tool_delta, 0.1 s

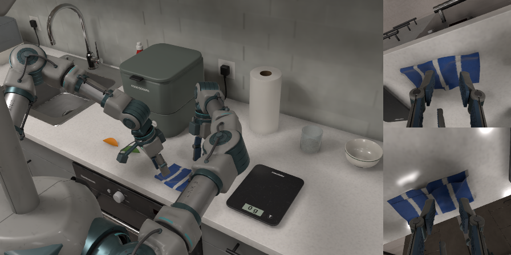R -26 808 966, -14 95 -28, 56 -16 -81, 36. L -151 804 929, 22 97 7, -53 6 85, 36. Base. Camera 888, -4 58 82, 100 7 0

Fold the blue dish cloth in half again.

R495486511503501484500 L498486514493493484500
